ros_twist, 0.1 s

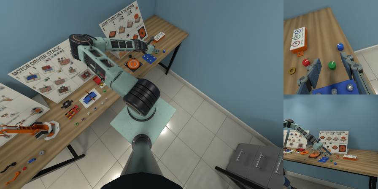R 302 -540 75, -11 -80 -59, -99 13 1, 52. Base. Camera -45 92 735, 23 -28 -93, -78 -63 0

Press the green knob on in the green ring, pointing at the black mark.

twist: {linear: {x: 0.003, y: 0.004, z: -0.001}, angular: {x: -0.01, y: -0.02, z: -0.03}}
gripper: {position: 0.052}
cmd_vel: {linear: {x: 0.000, y: 0.000}, angular: {z: 0.00}}
